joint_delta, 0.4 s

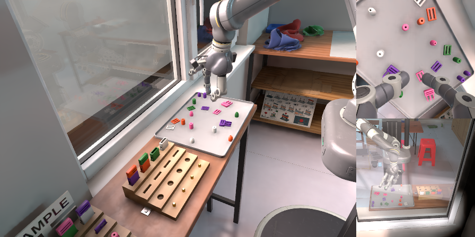R joints 73 48 92 123 137 -77 -67, 532 -43 134, 21 -8 -98, 71 -67 20, 19, tips 0 -22 176, 30 124 157, 0 20 178, -30 124 157. Torso joints 731. Camera 271 692 552, 40 -72 -56, -90 -44 -8

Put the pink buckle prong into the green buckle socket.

R461521417427553365386499t500500500i500500500m500500500r500500500 T499
